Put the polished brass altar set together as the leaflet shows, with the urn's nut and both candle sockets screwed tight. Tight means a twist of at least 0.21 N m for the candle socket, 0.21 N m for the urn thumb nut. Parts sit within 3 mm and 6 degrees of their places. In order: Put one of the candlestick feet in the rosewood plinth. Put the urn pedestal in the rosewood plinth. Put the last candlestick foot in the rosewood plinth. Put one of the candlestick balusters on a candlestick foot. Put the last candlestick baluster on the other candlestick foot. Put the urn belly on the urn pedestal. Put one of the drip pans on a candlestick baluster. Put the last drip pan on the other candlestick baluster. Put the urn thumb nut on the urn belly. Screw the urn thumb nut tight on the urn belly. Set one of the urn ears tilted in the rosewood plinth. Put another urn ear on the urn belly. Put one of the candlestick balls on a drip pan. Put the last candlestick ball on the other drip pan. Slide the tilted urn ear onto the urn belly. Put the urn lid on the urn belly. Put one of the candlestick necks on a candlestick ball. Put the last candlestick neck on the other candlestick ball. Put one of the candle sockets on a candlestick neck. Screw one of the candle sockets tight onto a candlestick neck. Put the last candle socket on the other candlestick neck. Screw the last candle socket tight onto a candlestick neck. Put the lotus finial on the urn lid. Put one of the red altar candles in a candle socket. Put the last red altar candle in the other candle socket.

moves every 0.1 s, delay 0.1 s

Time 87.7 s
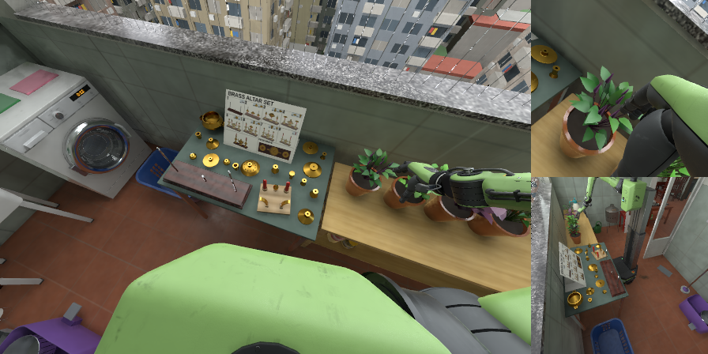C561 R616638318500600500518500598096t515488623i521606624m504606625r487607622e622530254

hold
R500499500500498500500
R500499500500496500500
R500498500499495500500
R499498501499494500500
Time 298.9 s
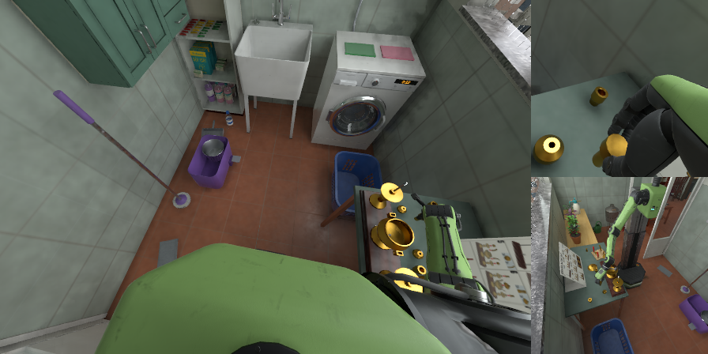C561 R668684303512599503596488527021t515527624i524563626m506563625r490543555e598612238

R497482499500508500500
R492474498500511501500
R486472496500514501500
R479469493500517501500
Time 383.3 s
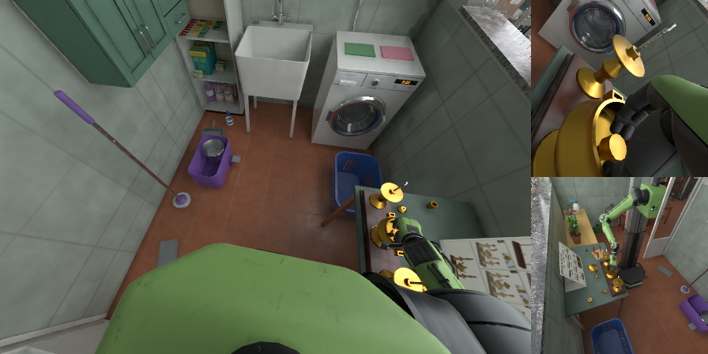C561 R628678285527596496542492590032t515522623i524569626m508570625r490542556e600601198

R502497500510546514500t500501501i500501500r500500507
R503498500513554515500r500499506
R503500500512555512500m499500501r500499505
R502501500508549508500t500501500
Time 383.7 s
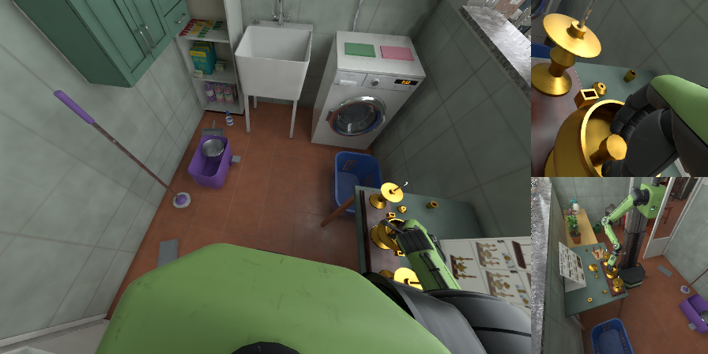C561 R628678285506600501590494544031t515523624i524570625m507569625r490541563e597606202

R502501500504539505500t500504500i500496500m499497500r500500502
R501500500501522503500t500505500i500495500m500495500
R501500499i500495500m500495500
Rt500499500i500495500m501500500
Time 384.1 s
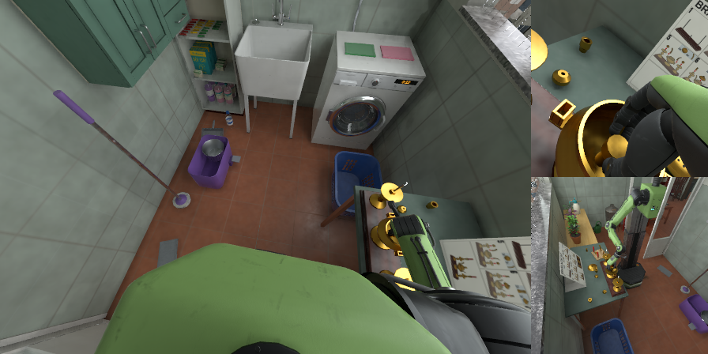C561 R629678285500600505600500499025t515526624i524566626m506567626r490540566e592614210

R501500499500498500500t500507498i499496499m500496498
R500500499500490499500t502525492i498489496m499489495r500500498
R500500500499481498500t504539483i497483493m499482492r500500497
R500500500497471496500t503534487i498485495m499485494
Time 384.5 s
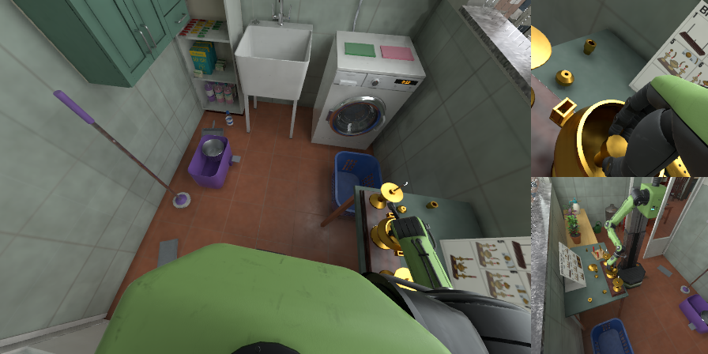C561 R629678285501600504600499508022t516527624i523564625m506565625r490540565e593613209

R499500501495465494500t502536484i498483494m499484493r500500497
R499500502493462493500t500539481i498480492m499484492r500500497
R498500502492462491500t497540480i497478491m500483491
R498500502491462490500t495539481r500500497
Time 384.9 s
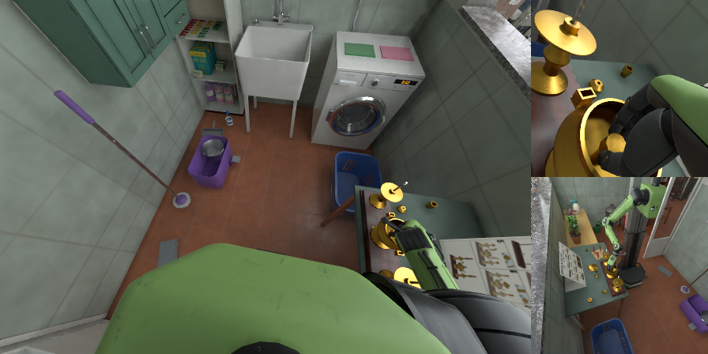C561 R628679285509600498584494554019t523530623i524565625m505563625r490540561e596608203

R498500502492463489500t495538481
R498500502493465489500t495537482r500501497
R499501501495470490500m500480489
R501500501497482493500
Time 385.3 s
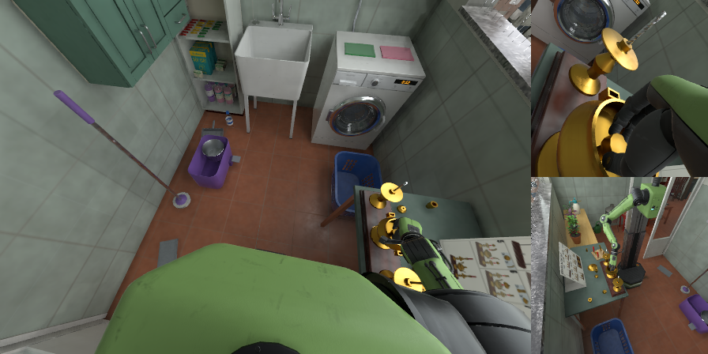C561 R628678285525597496546492589020t517530623i524565625m506566626r490541558e599602199

R502500501499493497500i497479492m500478489r500501498
hold
hold
Rt500530488i496485495m497483492r500501500
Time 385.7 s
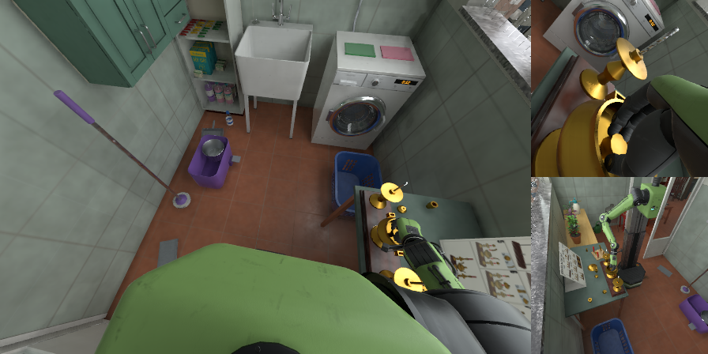C561 R628678285529596498535492593020t515530623i526563625m509567626r490542556e600600198

Rt500511497i498495499m498494498r500500501
Rt501500500i500501500m499501500
Rt501498500i500503500m501502500
Rt501498499i500504500m501503499
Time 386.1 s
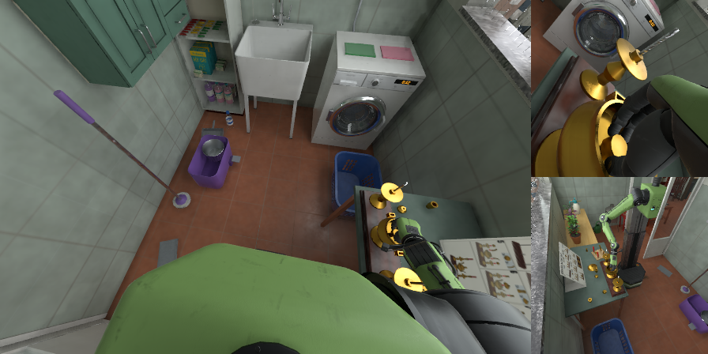C561 R628678285529596498535492593023t514527624i525564625m507568627r490542557e601600198

Rt501497499i500505500m501504499
hold
Rt500498500i500501500
R500500500500502501500
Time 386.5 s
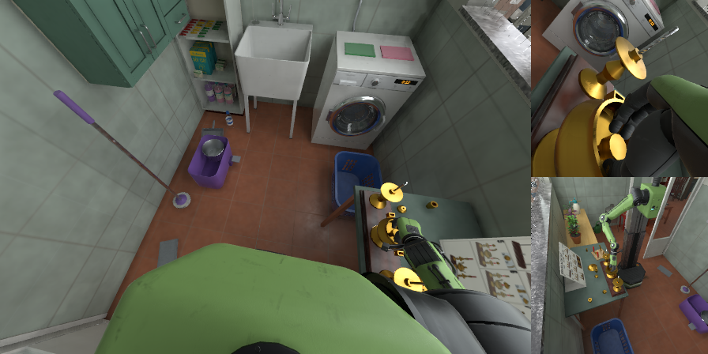C561 R628678285530595497535492593031t516524623i526570625m508572626r490542557e600600198

R500500500502512504500i499499500m499500500r500499502
R501500500503522507500t500500501m499499500r500499504
R502499500505528509500i499501501r500499505
R502498501506529509500m499498500r500499506
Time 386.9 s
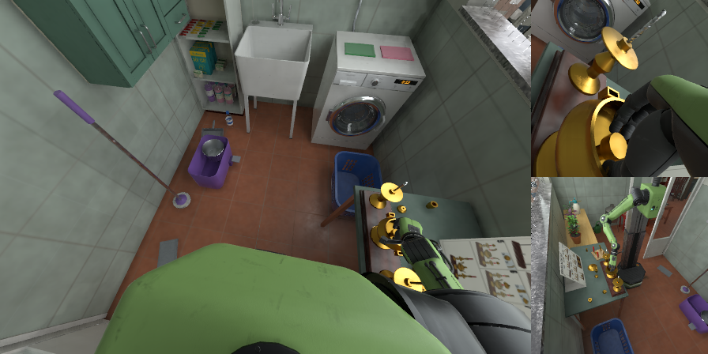C561 R628679285522597495555492583032t515523624i525569625m507572626r490541559e599602199

R501499500507529509500r500499505
R502499500507529508500
R502500499507529507500r500500502
R501500499506527506500
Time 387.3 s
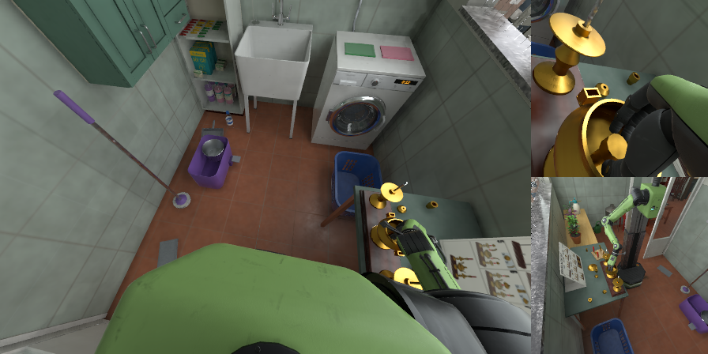C561 R628678285508600499585494552031t515524624i524570626m506570626r490540565e597606202

R501499499504517503500
R501499500501507501500
R501500500500501500500
R500500500
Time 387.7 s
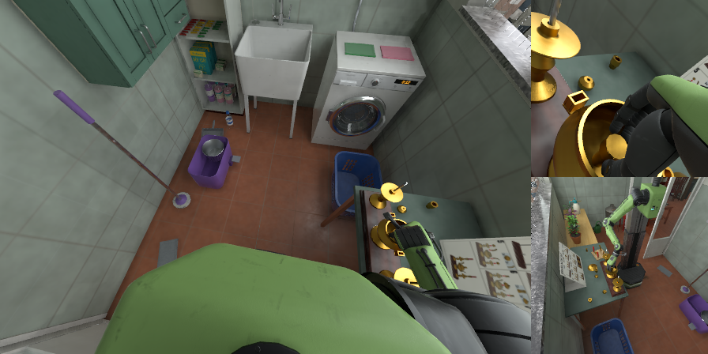C561 R629678285504600503594496533031t515524624i524570626m506569626r490540566e595609204

Rt500496500i499504499m500505499
Rt500493500i499507499m500510499
Ri500506500m500511499
Rm500512500
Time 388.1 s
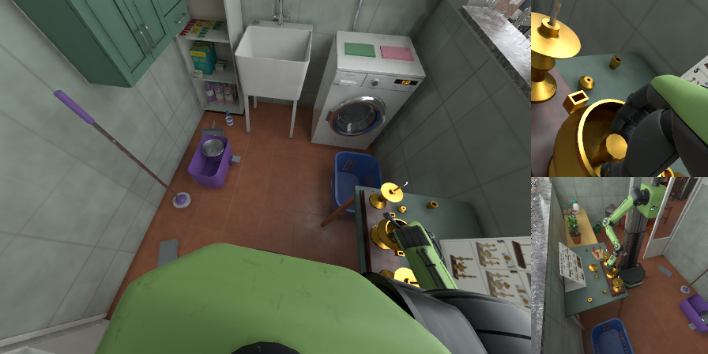C561 R629678285504600503594495533038t515519624i523575625m506571624r490540566e596609204

Rm500512501
Rm500513502
R501502500500501500500t499496500m499514502
R501502499500503501500m499514502
R501502499501506501500t499495501m499515502
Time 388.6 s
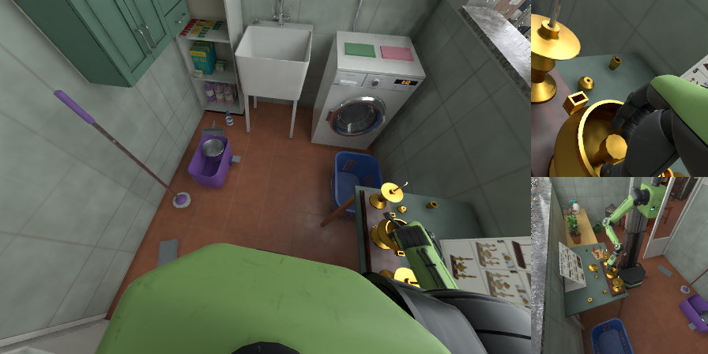C561 R629678285504600503595495532040t515519624i524577626m507573624r490540566e596608204

Rm499515502
Rt500494501m499515502
R501503498t501495500
Rt501494500m499515501
R502503498499502501500
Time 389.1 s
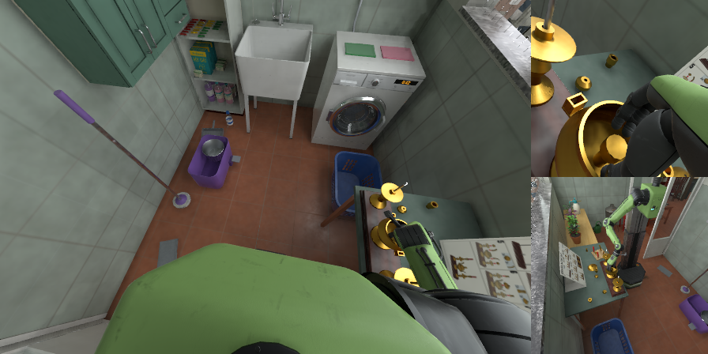C561 R628677285503600504596496528042t514519625i524576626m507575625r490540566e596609204

R501503498500504501500t501493500m498515501
R500503499500505501500
R501503498500504501500t502492500
R501503498t503491500m497514500
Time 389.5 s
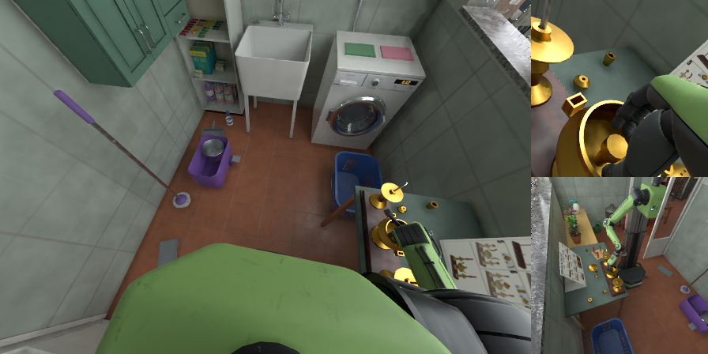C561 R628677285503600504597496524042t513520624i524576626m507577626r490540566e595610205

Rt503490500
Rt503489500
hold
R502503498500504501500t504488500m497514500
R502503498500505501500t504487500
R501504498500505501500t505487500
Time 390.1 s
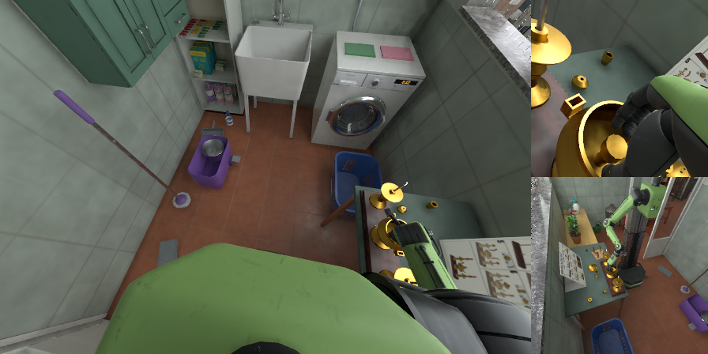C561 R628677285503600505597496522042t513519624i524576626m507576625r490540566e595610205

hold
Rt505487500
Rt506486500
Rt506482500i500503500m497517501
Rt507480499i500504500m497519500
Rt507479499m497520500
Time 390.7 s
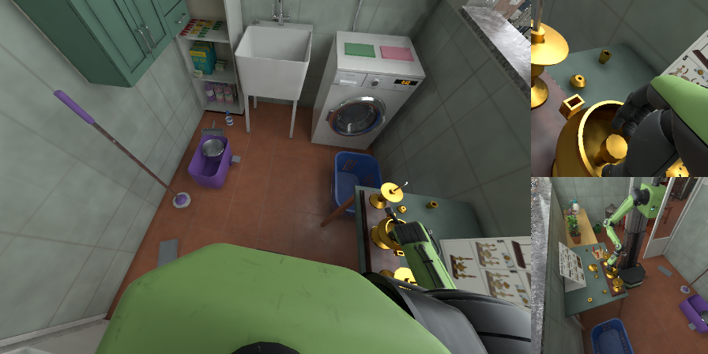C561 R628677285502600505598497520042t513520624i524577626m506577625r490540566e595610206

Rt508477499m497521500
Rt508474499m497522500
Rt508471499m497522500
R503504497t508469498m498522500
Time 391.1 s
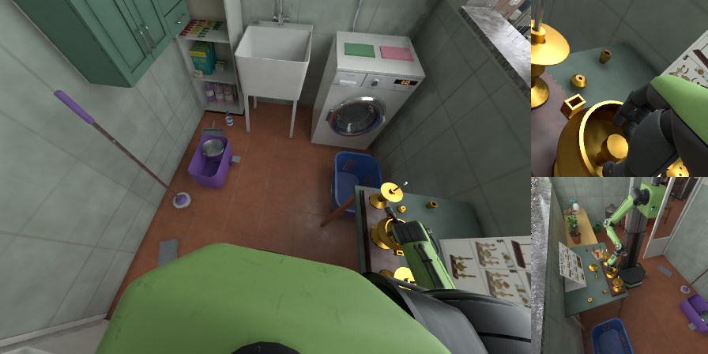C561 R628677286502600505598497520041t514523624i524580626m505577625r490540566e594611207

R503504496500503500500t508467497m498523500
R504504496500505501500t508466496m499524500
Rt503474498m500516501
Rt499498499i499494499m500503500r500500499
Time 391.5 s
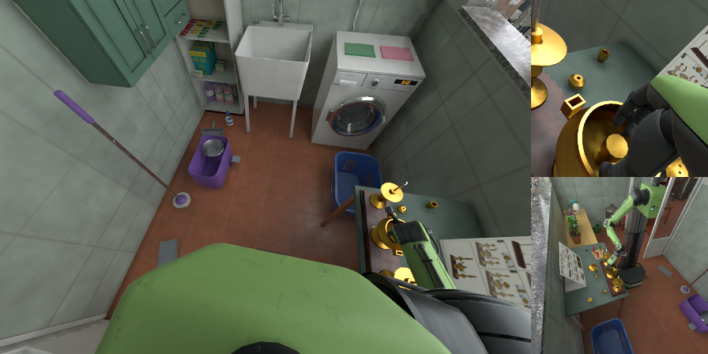C561 R628677285502600505598497517043t517519625i524580626m506575625r490540566e595611206

Rt499517496i499487498m500494498r500500497
Rt501533489i498480496m500486495
Rt502528492i499488498m500490497r500500497
R501501500500500500500t499481502i501513501m500513502r500500503
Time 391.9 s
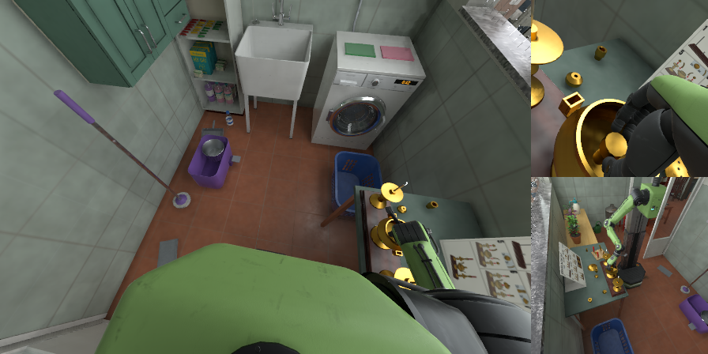C561 R628678285502600505599498516024t516530622i523569624m506569623r490540563e594611206

R500501499500498500500t499477502i501516501m501517503
R501501500t498474502i501516501m501517503
Rt499488500i500505500m500515502
Rt498488500i500498500m500517502
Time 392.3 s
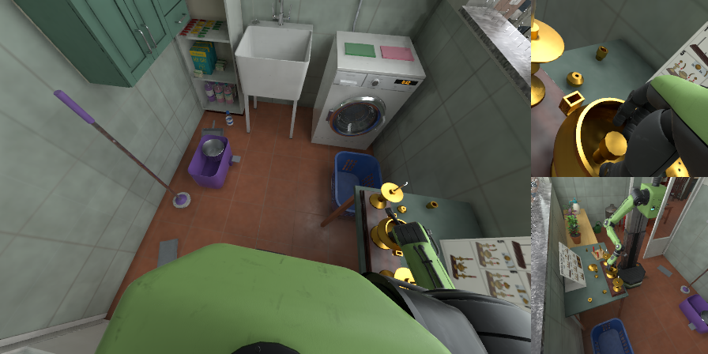C561 R628678284502600505599497517044t516519624i524583625m506572624r490540566e594610206

Rt499488499i500497500m500519501
Rt499486499m500520501
Rt499485500m500522501
Rt498483500m500524501
Rt498481500m500525501
Rt498481499m500527500
Rt498480499m500528500
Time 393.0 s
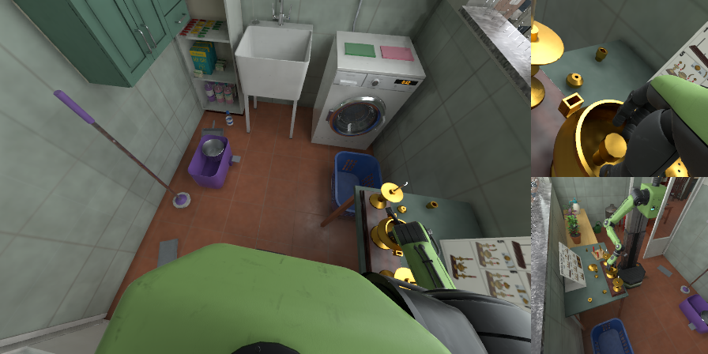C561 R628677285502600505599497517043t515519624i524581625m506573625r490540566e595610206

Rt499479498m500529499
R501502499t499492500i500495500m500511501
R501499499499500500500t500504499i499494500m500499499r500500499
R501496500t502521494i499486498m500488496r500500497
R500494500500499499500t504537486i498481496m499481493
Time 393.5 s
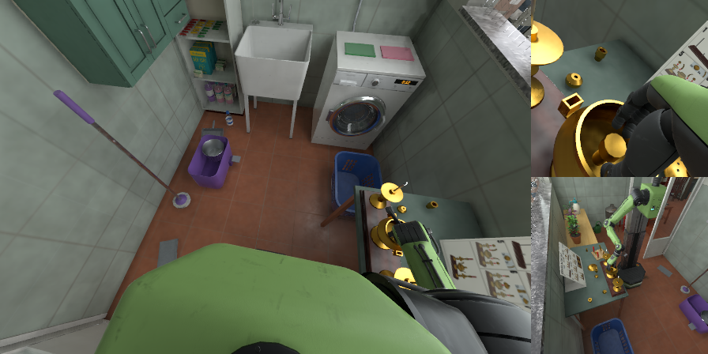C561 R628677284502600504599497516038t515521624i523576625m506573624r490540566e594610206

R499494500t504537485i498480495m499478493r500500497
Ri499485496m499484495r500500497
Rt497473510i502510503m501514506r500500503
Rt497471511
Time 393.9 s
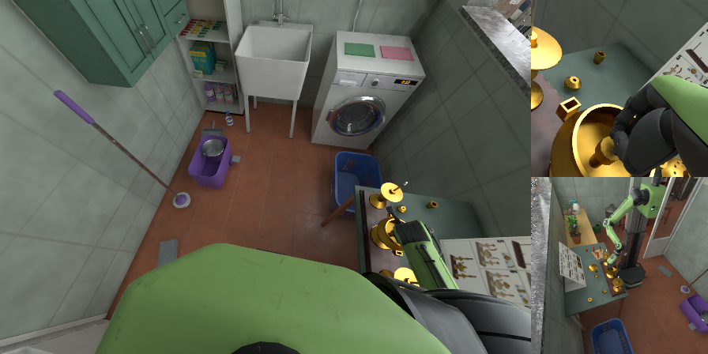C561 R628675285503600505598496517000t518554614i522560622m505550617r490540562e595609206

Ri501509503
Rt499488503
Rt500497501m500500501
R500499500499494499500t500496500i500502500m500502500
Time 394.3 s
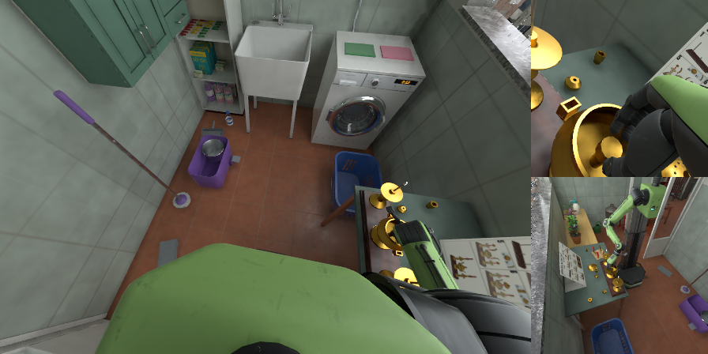C561 R628675285503600505598496517030t515525624i524570625m506570625r490540566e595609206

R501498500498485497500m500502500
R501498500495472495500
R499499501491461492500t500499500
R498499501488454489500
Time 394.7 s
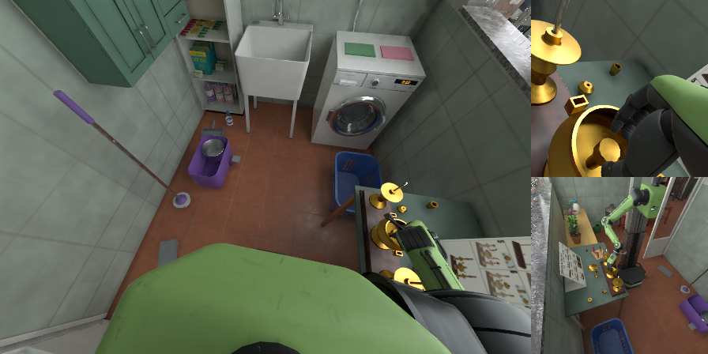C561 R628675284508600500589493545035t515522624i524572625m506572625r490540566e598606203

R497500501488452487500
R497502500491459488500
R498504500495470491500t500502500i500498500m500499500
R499506499498483495500t501505500m500498500
